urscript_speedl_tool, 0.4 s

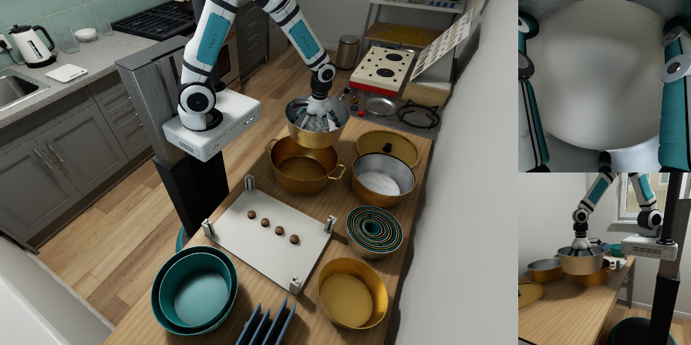R 208 681 870, 0 100 1, 73 -1 68, 158, tips 0 -101 138, 93 -30 144, 57 79 145, -57 80 144, -93 -31 144. Base. Camera 835, -2 74 67, 100 3 0

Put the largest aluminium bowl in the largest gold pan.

speedl(in_tool([-0.085, -0.214, 0.020, 0.00, 0.00, 0.00]), a=5)
rq_move(0)
set_thumb([0.000, 0.000, 0.000])
set_index([0.000, 0.000, 0.000])
set_middle([0.000, 0.000, 0.000])
set_ring([0.000, 0.000, 0.000])
set_little([0.000, 0.000, 0.000])
set_base([0.000, 0.000, 0.000])
